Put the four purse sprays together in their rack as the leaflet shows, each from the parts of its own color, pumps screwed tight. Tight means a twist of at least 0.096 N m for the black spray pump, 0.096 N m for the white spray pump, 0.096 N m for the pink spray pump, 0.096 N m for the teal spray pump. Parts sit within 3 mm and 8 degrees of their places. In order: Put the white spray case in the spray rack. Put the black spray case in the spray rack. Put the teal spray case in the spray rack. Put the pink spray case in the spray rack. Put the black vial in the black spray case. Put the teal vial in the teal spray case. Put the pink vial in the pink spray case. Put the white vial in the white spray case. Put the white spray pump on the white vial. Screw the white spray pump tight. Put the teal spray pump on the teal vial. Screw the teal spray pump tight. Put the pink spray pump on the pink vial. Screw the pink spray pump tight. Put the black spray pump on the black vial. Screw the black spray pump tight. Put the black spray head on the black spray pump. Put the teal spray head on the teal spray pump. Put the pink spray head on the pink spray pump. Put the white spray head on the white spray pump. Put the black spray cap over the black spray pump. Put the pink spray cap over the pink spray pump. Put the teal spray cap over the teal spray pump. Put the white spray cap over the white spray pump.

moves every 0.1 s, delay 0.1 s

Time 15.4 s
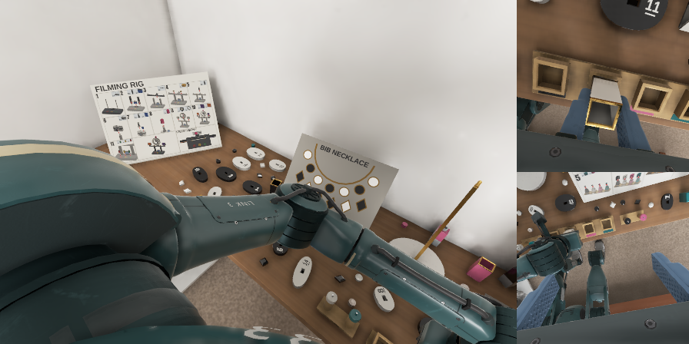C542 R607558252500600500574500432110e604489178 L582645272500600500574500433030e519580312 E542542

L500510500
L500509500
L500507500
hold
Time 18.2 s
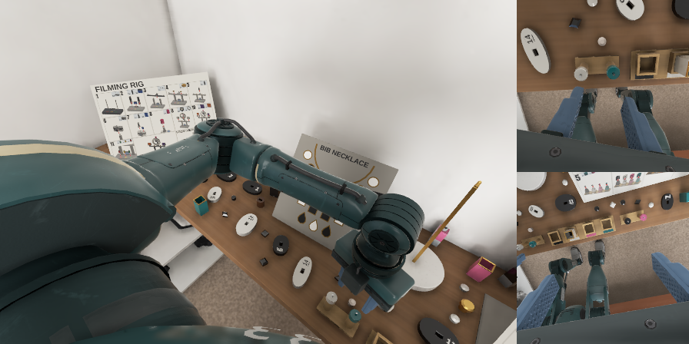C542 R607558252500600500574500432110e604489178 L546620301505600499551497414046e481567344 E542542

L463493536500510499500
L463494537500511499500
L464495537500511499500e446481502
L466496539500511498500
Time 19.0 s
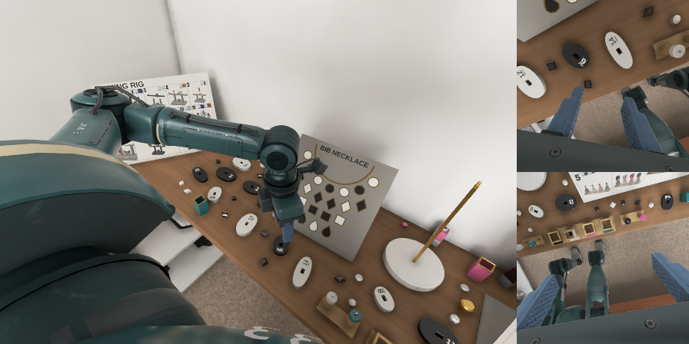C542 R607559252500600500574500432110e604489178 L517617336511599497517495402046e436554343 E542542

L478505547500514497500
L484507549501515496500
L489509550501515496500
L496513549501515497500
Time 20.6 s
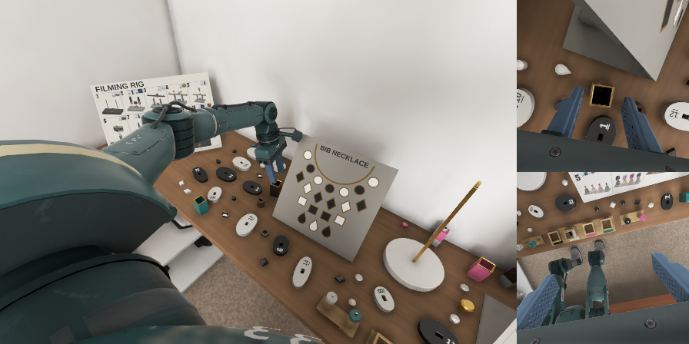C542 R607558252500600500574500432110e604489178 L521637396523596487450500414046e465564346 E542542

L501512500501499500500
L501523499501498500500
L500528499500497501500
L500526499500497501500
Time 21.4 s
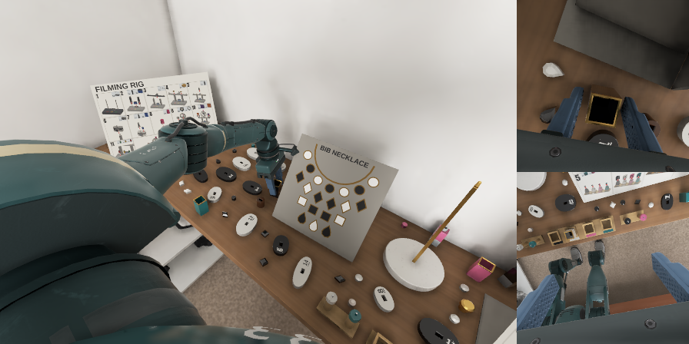C542 R607559252500600500574500432110e604489178 L522651396523597488453500412046e471571344 E542542

hold
L500500500500500500460
L499500500500500500460
L500499500500500500460
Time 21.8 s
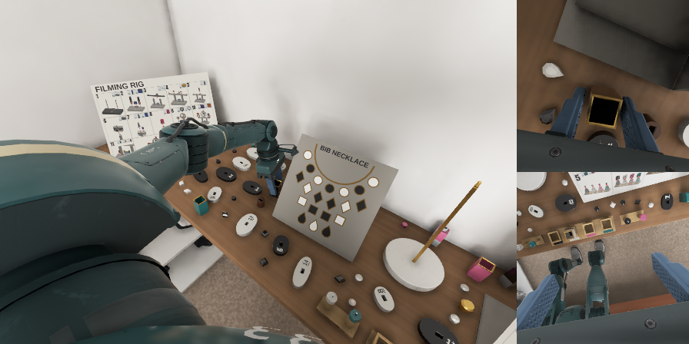C542 R607559252500600500574500432110e604489178 L522651396523597488453500412037e471571344 E542542

hold
L500500500
hold
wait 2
L500485500
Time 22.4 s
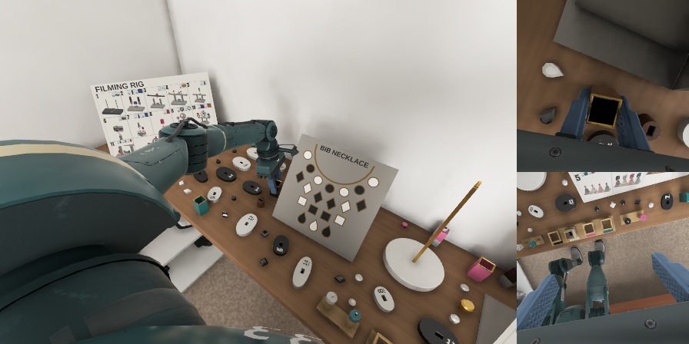C542 R607559252500600500574500432110e604489178 L522651396523597488453500412030e470571344 E542542

L500469500e481482507
L497458500e476476508
L493456496501500502500
L483463486502500504500
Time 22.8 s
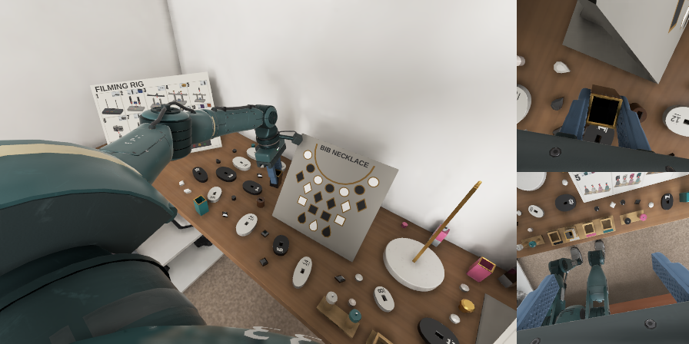C542 R607558252500600500574500432110e604489178 L521637396522597489453501411030e463564346 E542542

L473472475502499505500
L473480465501499504500
L481485458
L495493453499500499500
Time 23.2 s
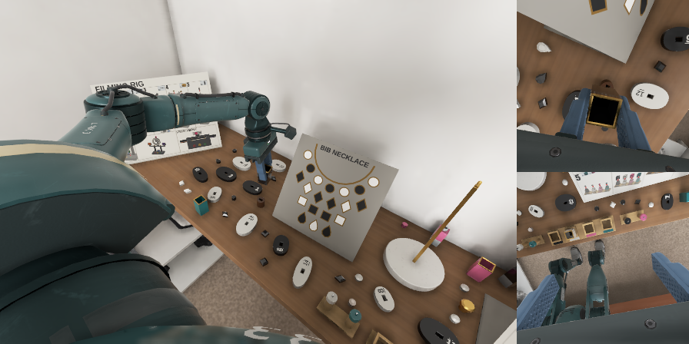C542 R607558252500600500574500432110e604489178 L511625384516598493454501411030e445556345 E542542

L508501453498500497500
L517510460496500495500
L519515471496499495500e502504500
L513511483
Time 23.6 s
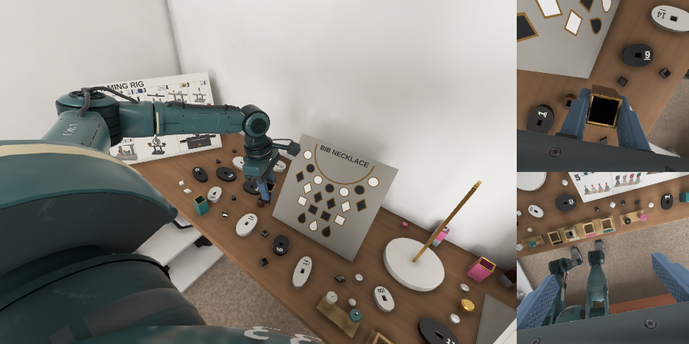C542 R607558252500600500574500432110e604489178 L514626365521597490455500411030e435555342 E542542

hold
L501500499500501499500
hold
hold
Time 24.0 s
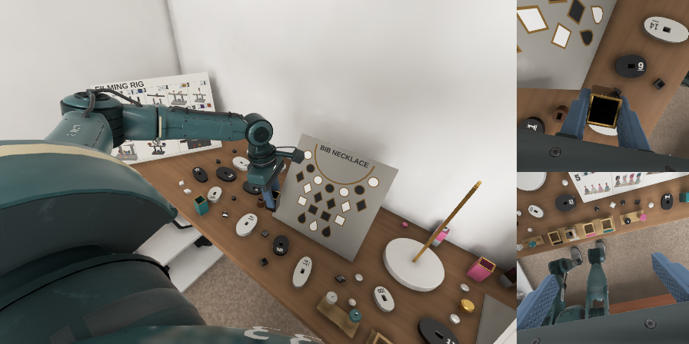C542 R607558252500600500574500432110e604489178 L517628363523597489455501411030e436556343 E542542

hold
B499497498
B499492494
L500500500 B499487490
B499481486
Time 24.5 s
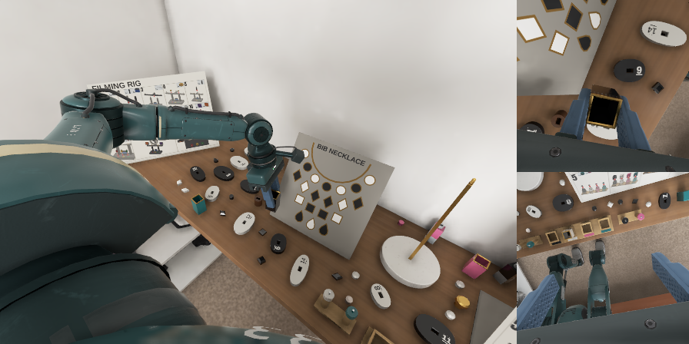C542 R607558252500600500574500432110e604489179 L517628363523597489455501411030e436556343 E542542

B499476482
B499473479
B498470477
B498467475
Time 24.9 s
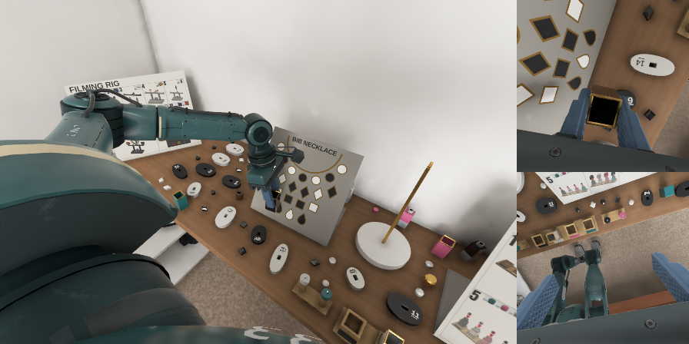C542 R607558252500600500574500432110e604489180 L517629363523597489455501411030e434556343 E542542

B498465473
B497464472
B497464473
B498465474
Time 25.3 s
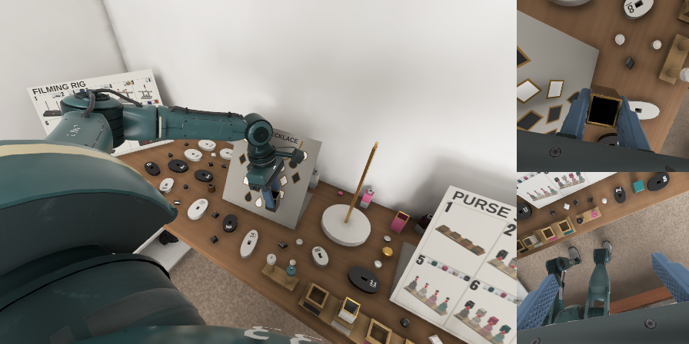C542 R607559252500600500574500432110e603489181 L516629363523597489455500411030e433556343 E542542

B498467475
B498470476
B498474480
B499478483
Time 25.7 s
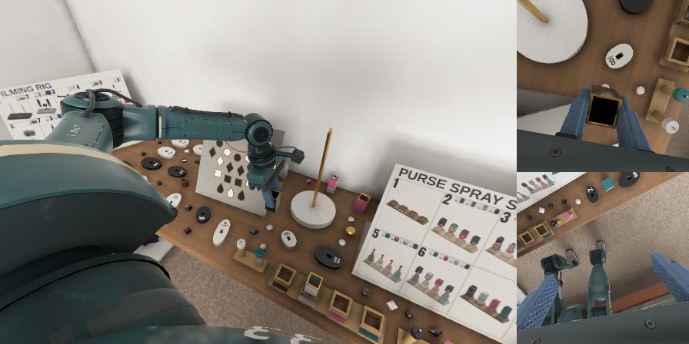C542 R607559252500600500574500432110e604489179 L516628363523597489455501411030e436556343 E542542

B499482487
B499487490
B499493494
hold
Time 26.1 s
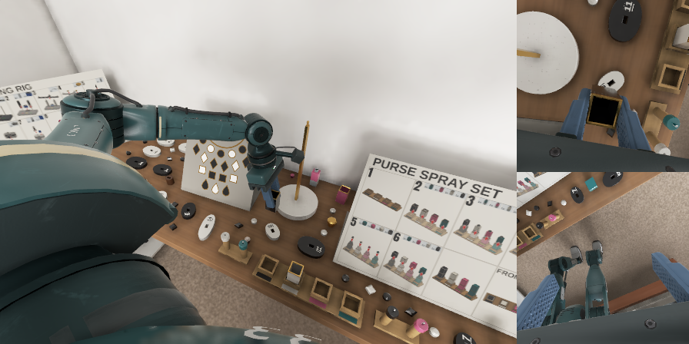C542 R607559252500600500574500432110e604489179 L516628363523597489455501411030e435556343 E542542

hold
hold
hold
hold
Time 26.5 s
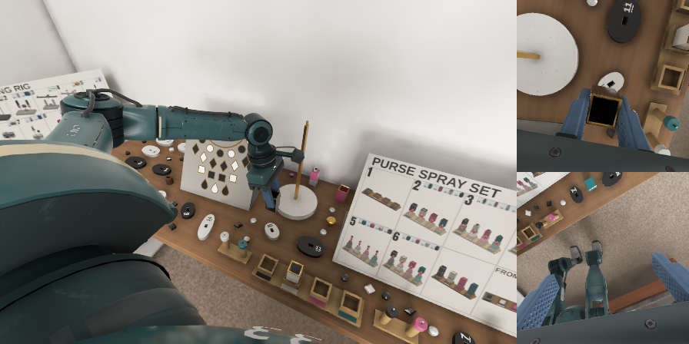C542 R607558252500600500574500432110e604489178 L517628363523597489455501411030e436556342 E542542

hold
hold
L498502482
L495504464
L493504455
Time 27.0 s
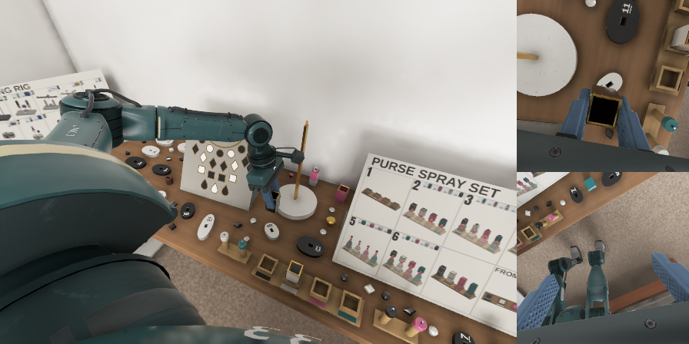C542 R607558252500600500574500432110e604489178 L516629360523597489454501411030e435556342 E542542

L493501452
L493500450499500500500
L494502452
L495514466
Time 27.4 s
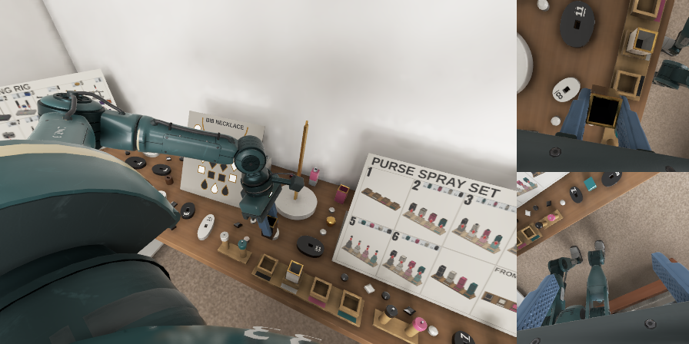C542 R607558252500600500574500432110e604489178 L513630336523597489455501411030e428555339 E542542

L497525482
L499520492
hold
hold
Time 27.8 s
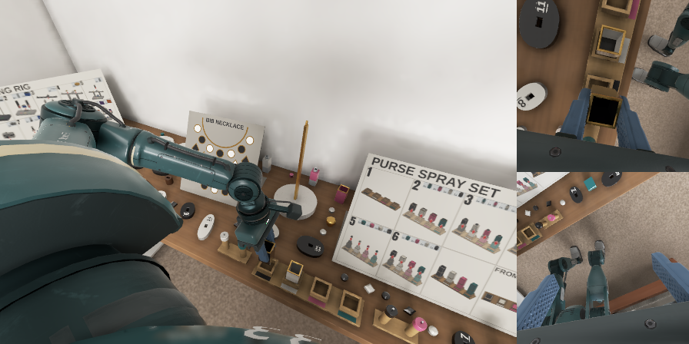C542 R607558252500600500574500432110e604489178 L512637329523597489455500411030e429558338 E542542

hold
hold
hold
L501508502
L503516502
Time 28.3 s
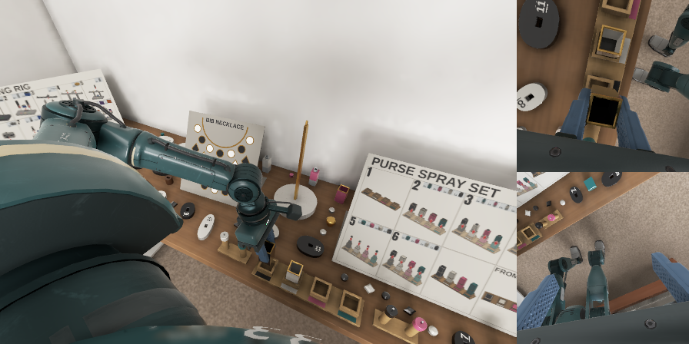C542 R607558252500600500574500432110e604489178 L512637329523597489455500411030e429558339 E542542

L502515501
L501510501
L500508500
L500508500
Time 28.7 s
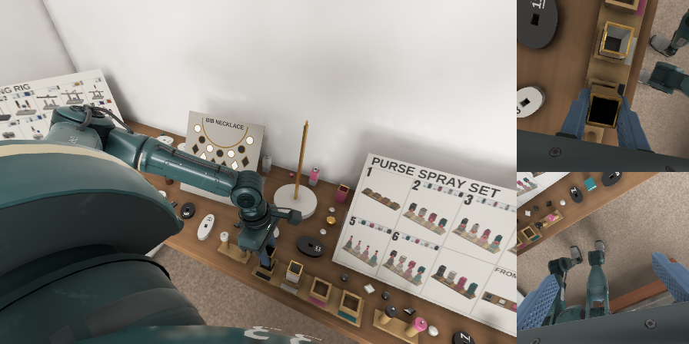C542 R607558252500600500574500432110e604489178 L512644330523597489455500411030e431561339 E542542

L500509500
L500510500
L499510500e504501502
L499507500
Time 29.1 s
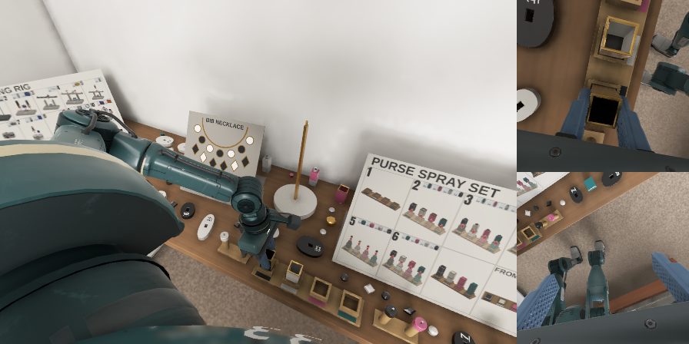C542 R607558252500600500574500432110e604489178 L513647330523597488455500411030e432562339 E542542

L500503501
hold
hold
L499502500500500500516
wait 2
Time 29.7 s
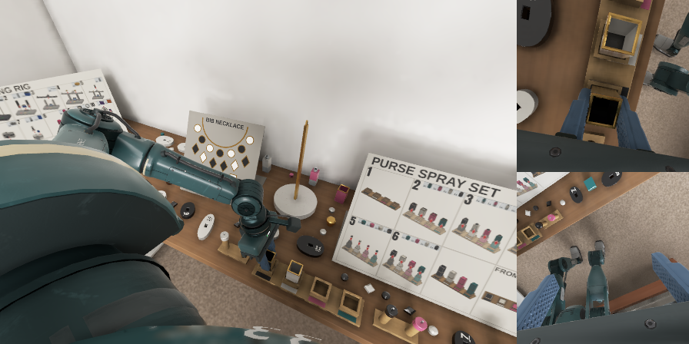C542 R607558252500600500574500432110e604489178 L513649330523597489455501411030e433562340 E542542

hold
hold
hold
hold
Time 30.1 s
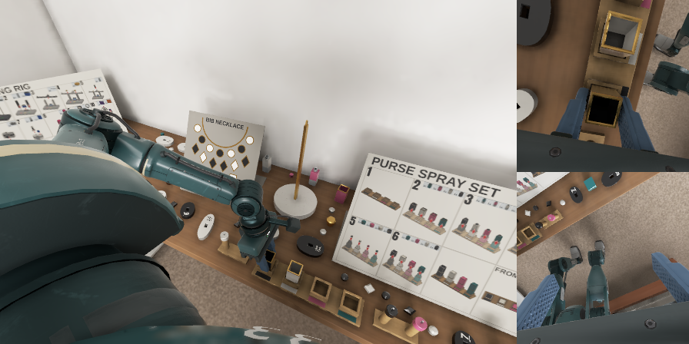C542 R607558252500600500574500432110e604489178 L512649330523597489455500411044e433562339 E542542

hold
hold
hold
L500484501
L499468501
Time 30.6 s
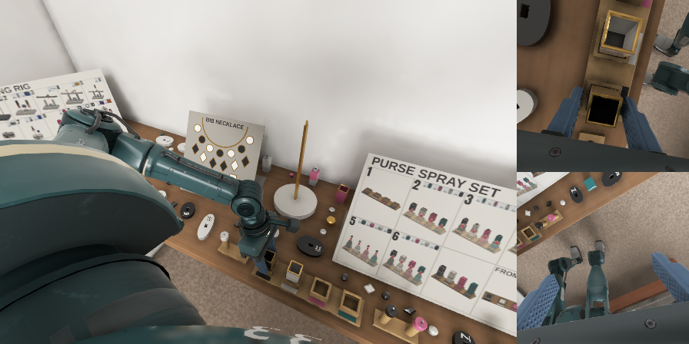C542 R607558252500600500574500432110e604489178 L512648330523597488455500411046e433562339 E542542

L491461505501500502500
L480462510502500505500
L467473517503501506500
L457485522504501507500
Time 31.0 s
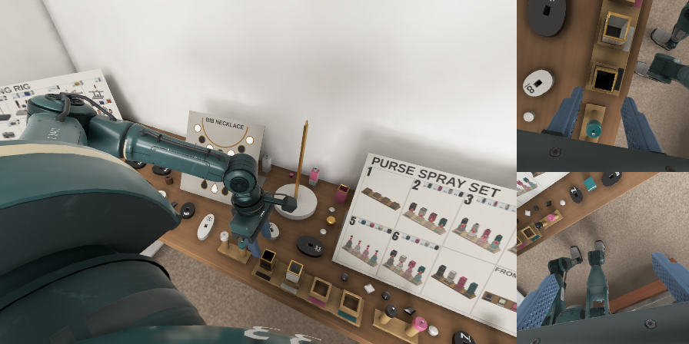C542 R607558252500600500574500432110e604489178 L506632333519598491454501411046e426555338 E542542

L452494524504501507500
L452497525503501507500
L452499525503501508500
L451500524504501508500
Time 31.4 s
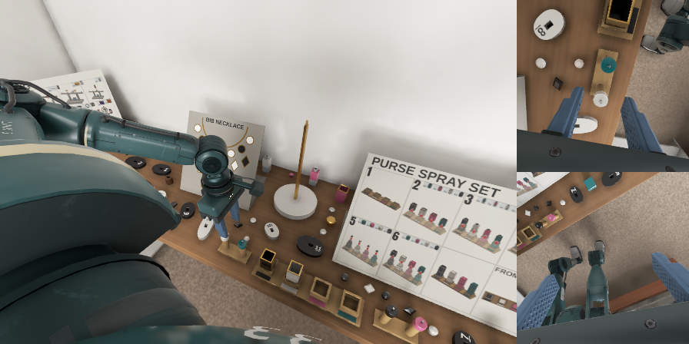C542 R607558252500600500574500432110e604489178 L483629345507600497453501412046e412545329 E542542

L451500524504501507500
L451501525504501507500
L451502525504501508500
L450502525504501508500
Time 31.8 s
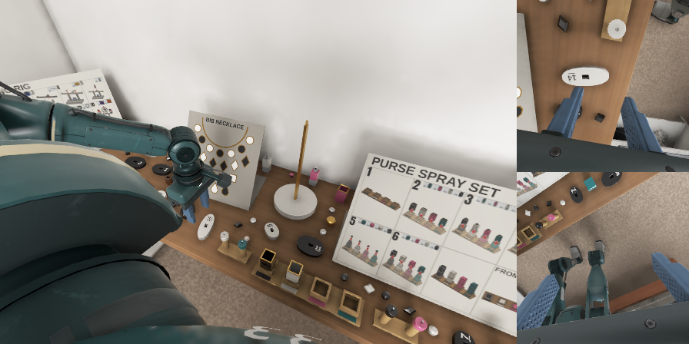C542 R607558252500600500574500432110e604489178 L464629355498600502452501413046e407540323 E542542

L451502525505500508500
L451503524505500507500
L451503524504501507500e494498492
L451503525504501508500
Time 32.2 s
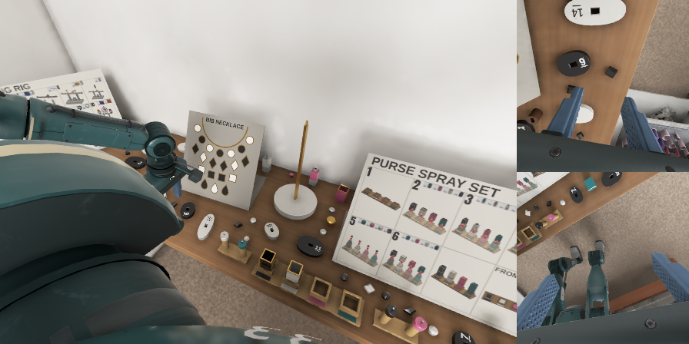C542 R607558252500600500574500432110e604489178 L442631366487599509451501413046e404536319 E542542

L453503525504501507500
L451503524504501508500
L451503524504501508500
L452504525505501507500
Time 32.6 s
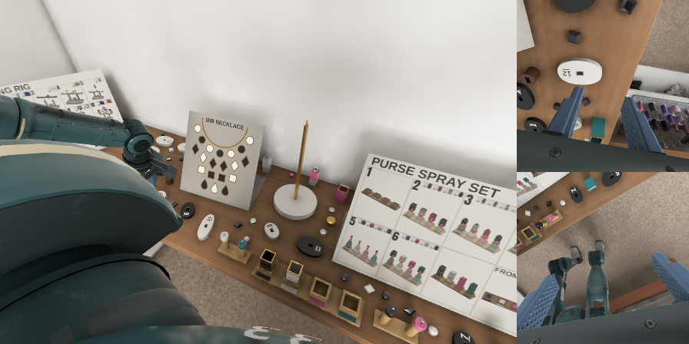C542 R607558252500600500574500432110e604489178 L421632377476596515449501414046e402536317 E542542

L452504525505501507500
L452504524504501507500
L452505524504501508500
L454506524504501508500
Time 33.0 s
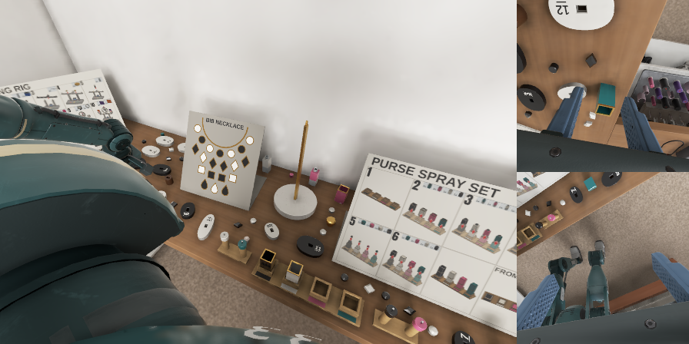C542 R607558252500600500574500432110e604489178 L397634389465591522448500415046e404538320 E542542

L457506522504501507500
L464504519504501505500
L480502511503501503500
L494501504
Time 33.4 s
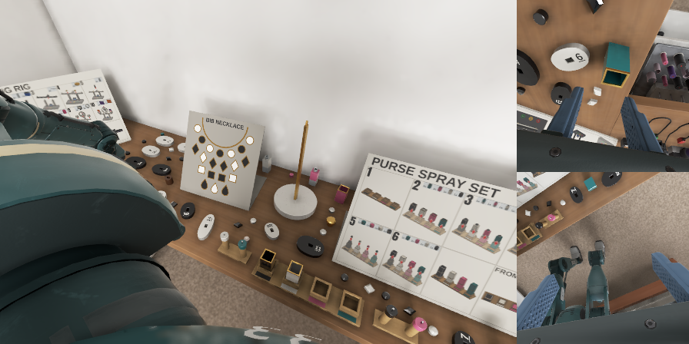C542 R607558252500600500574500432110e604489178 L382636397458587527447501415046e407541323 E542542

hold
hold
hold
hold
L499512494499500500500
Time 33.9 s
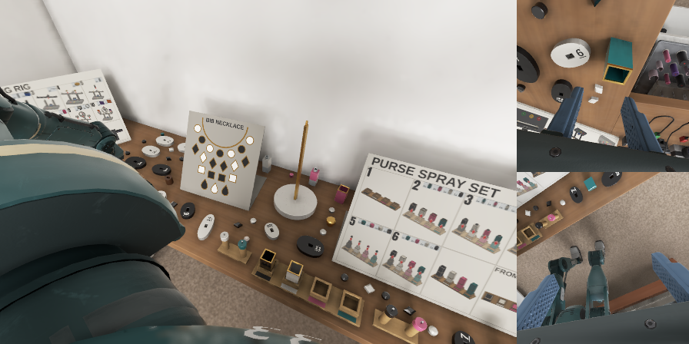C542 R607558252500600500574500432110e604489178 L382636397458587527447501415046e407542324 E542542

L498525490499501500500
L498530493
L499529498
L501520500
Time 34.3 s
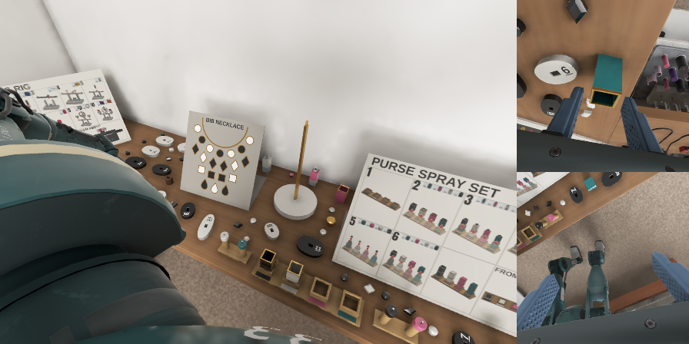C542 R607558252500600500574500432110e604489178 L381647394458587527446500416046e410545326 E542542

L501509500
L499502499
hold
hold
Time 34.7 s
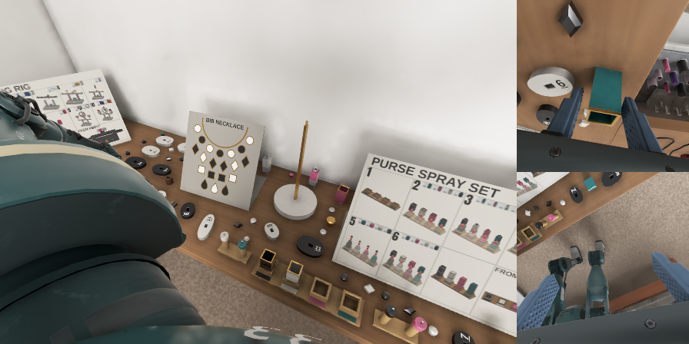C542 R607558252500600500574500432110e604489178 L381651394458587527446500416046e412549328 E542542

L500500501500500500460
L500500501500500500460
L501500500500500500460
L501500500500500500466
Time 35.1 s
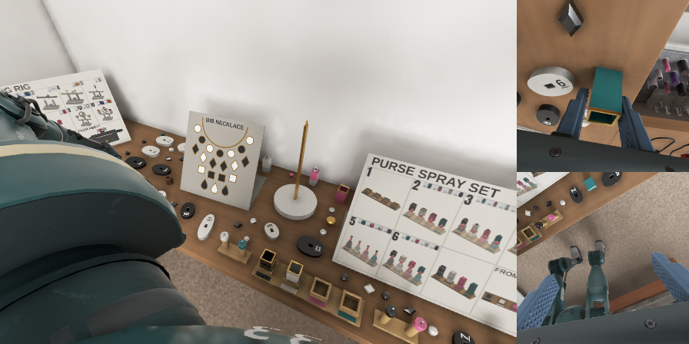C542 R607558252500600500574500432110e604489178 L381651394458587527446500416030e412549328 E542542

L500500500
hold
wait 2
L500484500
L500466500
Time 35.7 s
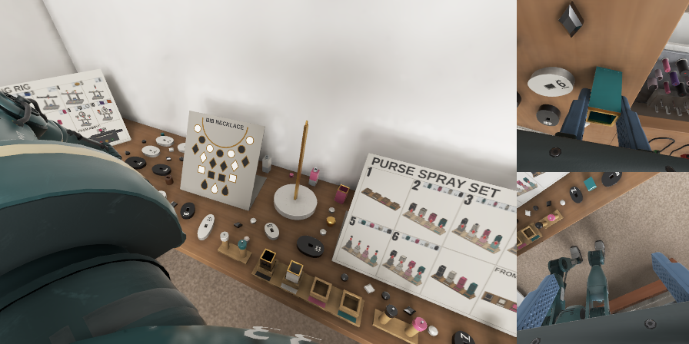C542 R607558252500600500574500432110e604489178 L382650394458587527446500416030e412549328 E542542

L503454498500498500500
L509454495500496500500e482476479
L523464488500492500500e485484481
L538479481500489500500
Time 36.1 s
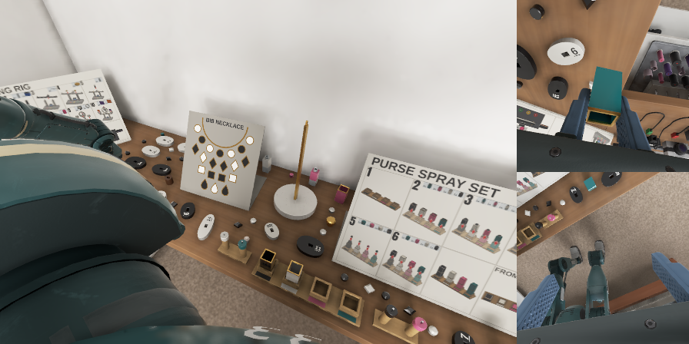C542 R607558252500600500574500432110e604489178 L384631393457587525450500414030e405538321 E542542

L546488477500487500500
L549493476500486500500
L549496475500486500500
L549499475500487500500
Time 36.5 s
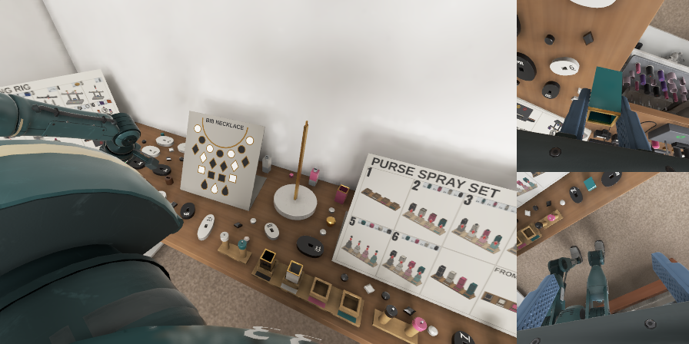C542 R607559252500600500574500432110e604489178 L404626382453587517467501406030e402536317 E542542

L549500475499487500500
L550500475499486500500
L550500475500486500500
L550500475500487500500
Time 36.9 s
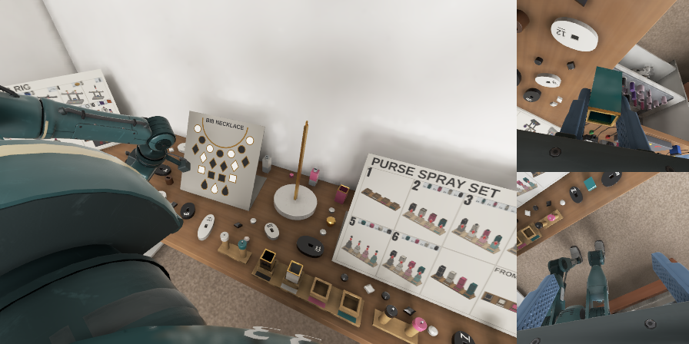C542 R607559252500600500574500432110e604489178 L428625370450587506489501401030e407540323 E542542

L549500475499487500500
L549501475499487500500
L549501475500487500500
L549500476500487500500
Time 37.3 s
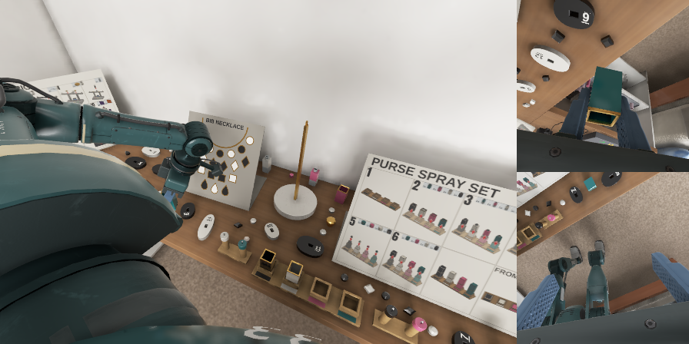C542 R607559252500600500574500432110e604489178 L447625360450587497506500400030e413545329 E542542

L549500476500487500500
L549500475500487500500e531516519
L549500475500487500500e532513518
L549500476500487500500
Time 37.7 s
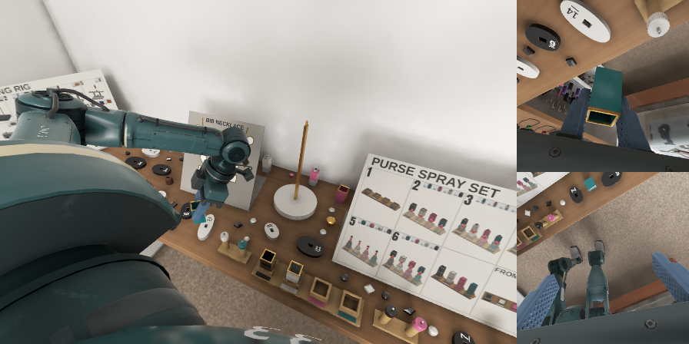C542 R607559252500600500574500432110e604489178 L468625349451586487526500403030e424553337 E542542

L549501476500486499500
L549501476500487499500
L550501475500487500500
L549501475500487500500
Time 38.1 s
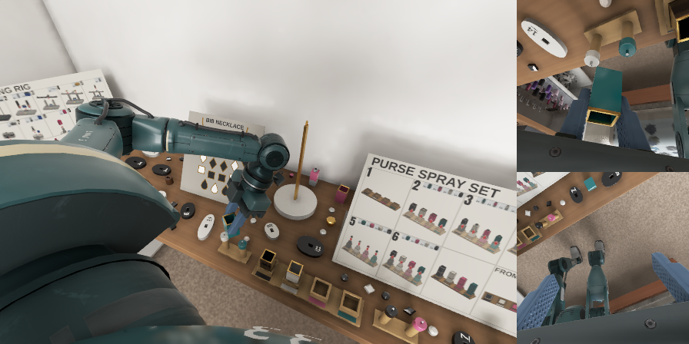C542 R607558252500600500574500432110e604489178 L490625338455587478544500410030e440560343 E542542

L549500476500487499500
L549501476500487499500e539512503
L550501475500487500500e541509502
L550501475501487500500
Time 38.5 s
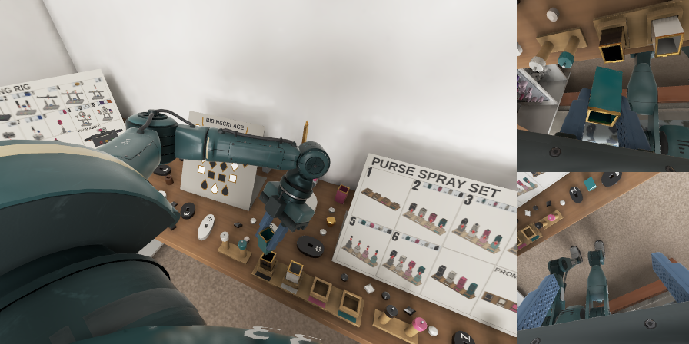C542 R607558252500600500574500432110e604489178 L514625326461586468563500422030e462567345 E542542

L551502476501487499500
L549503476500487499500
L550504476500487500500
L549505477500487499500
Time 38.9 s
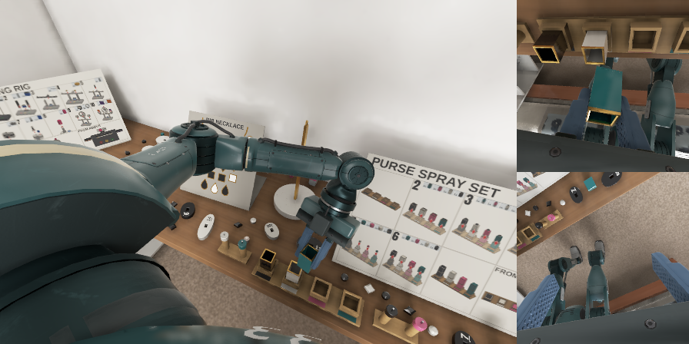C542 R607558252500600500574500432110e604489178 L536626315468586461577501436030e480572342 E542542

L549508476500487499500
L547512478501487499500
L535521483501489499500
L522528490500492499500e516509488
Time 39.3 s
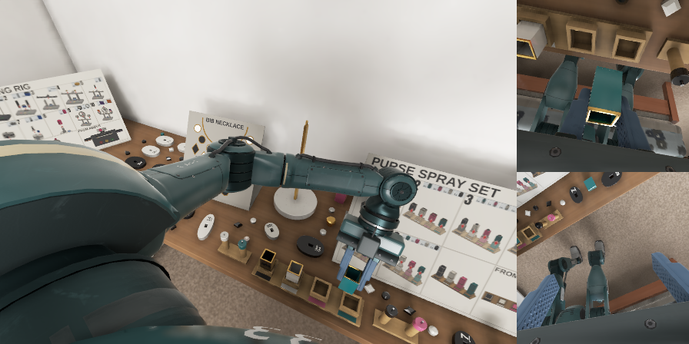C542 R607558252500600500574500432110e604489178 L554630306475587457587500450030e492575337 E542542

L510520496
hold
hold
L499500501501500500500
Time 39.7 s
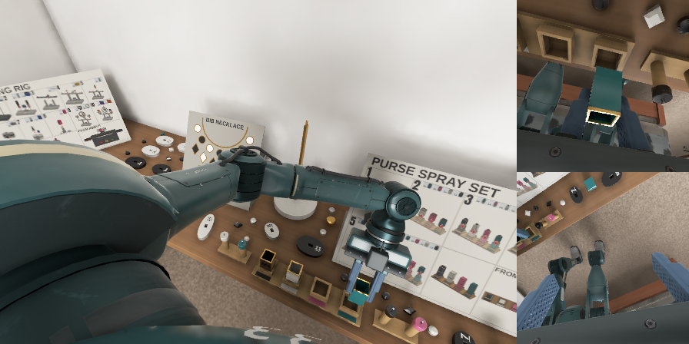C542 R607558252500600500574500432110e604489178 L558637304477586455589500455030e497578333 E542542

hold
hold
L499508499500499500500
L499515498
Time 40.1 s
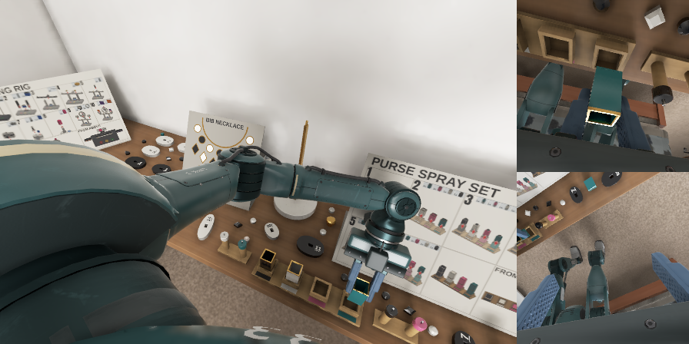C542 R607558252500600500574500432110e604489178 L558637304478587456589500455030e496578333 E542542

L499515499
L500511500
L500509500
L500508499
